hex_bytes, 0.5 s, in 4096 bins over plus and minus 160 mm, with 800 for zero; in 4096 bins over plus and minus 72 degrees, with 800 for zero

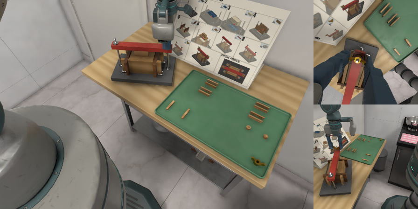R 17 448 619, 0 100 0, -16 0 -99, 42. Camera 1412, -4 80 60, 100 5 0

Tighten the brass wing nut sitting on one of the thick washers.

7857DD7F6801807AFF9A6
